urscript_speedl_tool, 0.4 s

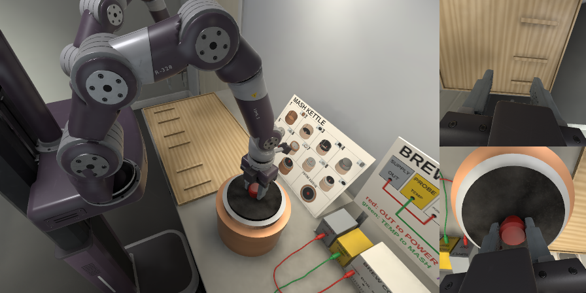R 109 595 424, 0 100 0, -66 0 75, 39. L -202 586 1025, 0 100 0, -95 0 -33, 60. Base. Camera 819, 0 70 72, 100 0 0

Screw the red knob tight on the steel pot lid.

speedl(in_tool([-0.002, -0.001, -0.004, 0.00, 0.00, -0.44]), a=5) # right
rq_move(109) # right
speedl(in_tool([0.000, 0.000, 0.000, 0.00, 0.00, 0.00]), a=5) # left
rq_move(93) # left
set_base([0.000, 0.000, 0.000])
